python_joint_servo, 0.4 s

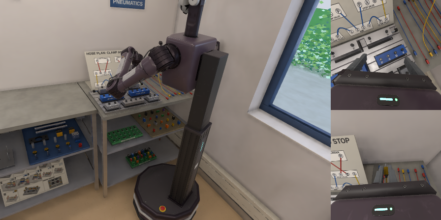R joints 18 81 -33 116 -22 -47 -76, 579 -414 1068, 81 -27 -52, -32 -95 0, 13. L joints 43 18 -51 107 -79 -49 93, 462 -73 1013, 37 -44 -82, -76 -65 0, 110. Torso joints 815. Base. Camera -457 1032 1612, 43 -75 -51, -82 -56 14
right.servo_j([0.318, 1.422, -0.576, 2.022, -0.377, -0.820, -1.329])
right.gripper.move(0.013)
left.servo_j([0.743, 0.306, -0.884, 1.872, -1.372, -0.854, 1.631])
left.gripper.move(0.110)
torso.move(0.815)
base.move(0.000, 0.000, 0.000)

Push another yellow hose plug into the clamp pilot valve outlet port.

right.servo_j([0.350, 1.625, -0.499, 2.202, -0.564, -0.791, -1.057])
right.gripper.move(0.000)
left.servo_j([0.743, 0.306, -0.884, 1.870, -1.372, -0.854, 1.630])
